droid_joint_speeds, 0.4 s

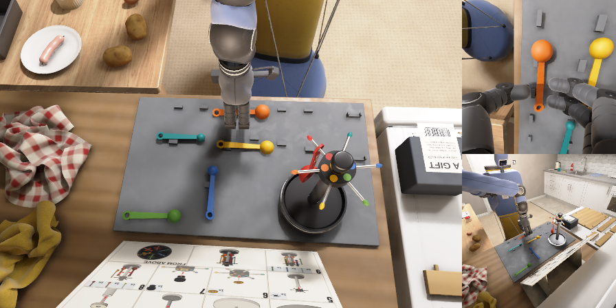R joints 119 24 -114 114 -69 25 167, 650 -48 894, -9 -1 -100, 98 17 -9, 25, tips 0 -24 158, 15 23 160, -15 23 161. Torso joints 530. Base. Camera 1040 47 1555, -37 -12 -92, -21 98 -5

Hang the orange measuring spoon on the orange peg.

[-0.09, -0.02, -0.02, 0.01, 0.02, -0.11, 0.02, 0.84, 0.000, 0.000, 0.000, 0.000, 0.000, 0.000, 0.000, 0.000, 0.000, 0.000, 0.000, 0.000, 0.000]
